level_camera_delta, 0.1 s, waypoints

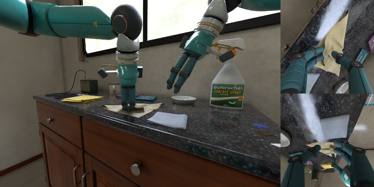R 111 23 332, -37 90 23, -54 -1 -84, 34, tips 0 -26 145, 12 25 147, -12 25 146. L -40 86 375, -4 89 45, -8 -45 89, 20, tips 0 19 146, 12 -18 147, -12 -17 147. Head 33 8. Camera 942, 0 14 99, 100 0 0

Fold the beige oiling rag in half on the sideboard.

R500500500500500500499t500500500i500500500m500500500 L500489492489500499510t500505500i500495500m500494500 E500502
